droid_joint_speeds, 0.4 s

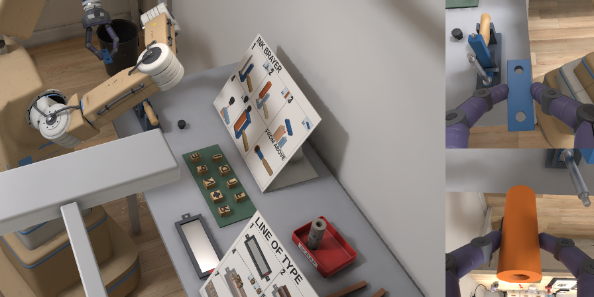R joints 126 28 -109 94 -52 28 9, 478 -104 178, 18 47 -86, -93 36 -1, 30, tips 0 -23 145, 0 23 146. L joints 138 17 -140 101 10 46 -173, 359 13 186, -25 -66 -71, -94 35 0, 17, tips 0 17 145, 0 -16 146. Torso joints 381. Base. Camera -356 -1225 1266, 49 47 -74, 72 -69 4

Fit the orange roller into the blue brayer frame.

[0.27, 0.13, 0.30, 0.47, -0.19, 0.06, 0.44, 0.87, 0.000, 0.000, 0.000, 0.000, 0.000, 0.000, 0.00, 0.00, 0.00, -0.01, 0.00, 0.00, 0.00, 0.98, 0.000, 0.000, 0.000, 0.000, 0.000, 0.000, 0.000, 0.000, 0.000, 0.000]
